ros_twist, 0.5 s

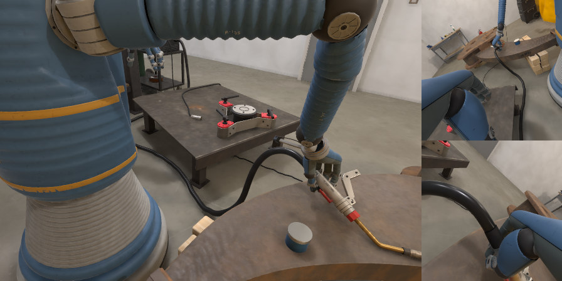R 607 -683 123, -3 -16 -99, 98 -18 0, 0, tips 28 67 196, 37 85 198, 8 81 196, -22 97 193. L 590 372 426, -1 0 -100, -29 96 0, 154, tips 26 17 196, 37 -167 198, 7 -168 200, -22 -169 194. Camera -245 -802 744, 68 53 -50, 63 -77 4

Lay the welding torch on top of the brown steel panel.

right_twist: {linear: {x: 0.002, y: 0.010, z: -0.050}, angular: {x: 0.10, y: -0.02, z: -0.04}}
right_gripper: {position: 0.000}
right_thumb: {thumb_x: 0.000, thumb_y: 0.000, thumb_z: 0.000}
right_index: {index_x: 0.000, index_y: -0.002, index_z: 0.000}
right_middle: {middle_x: 0.000, middle_y: 0.000, middle_z: 0.000}
right_ring: {ring_x: 0.000, ring_y: 0.000, ring_z: 0.000}
left_twist: {linear: {x: 0.000, y: 0.001, z: 0.000}, angular: {x: 0.00, y: 0.00, z: 0.00}}
left_gripper: {position: 0.154}
left_thumb: {thumb_x: 0.000, thumb_y: 0.000, thumb_z: 0.000}
left_index: {index_x: 0.000, index_y: 0.000, index_z: 0.000}
left_middle: {middle_x: 0.000, middle_y: 0.000, middle_z: 0.000}
left_ring: {ring_x: 0.000, ring_y: 0.000, ring_z: 0.000}
